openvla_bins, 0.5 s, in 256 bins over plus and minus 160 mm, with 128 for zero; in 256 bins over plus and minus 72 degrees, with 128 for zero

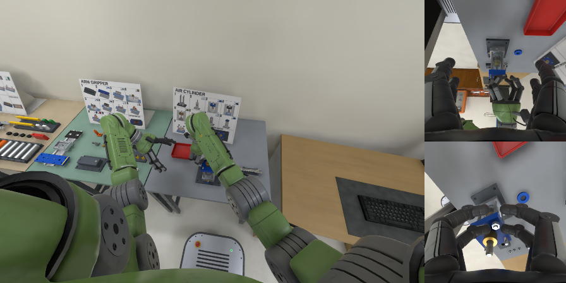R -55 80 788, 0 58 81, 56 -67 48, 14, tips 18 -15 130, 18 15 130, -18 16 130, -18 -16 130. L -217 67 738, 64 53 56, 15 -80 58, 126, tips 18 74 147, 18 -74 147, -18 -74 147, -18 74 147. Base. Camera 839, 0 -59 -81

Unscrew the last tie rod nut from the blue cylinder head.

135 124 131 128 164 177 30 128 128 128 128 128 128 128 128 128 128 128 128 128 128 128 128 128 128 255 128 128 128 128 128 128 128 128 128 128 128 128 128 128 128
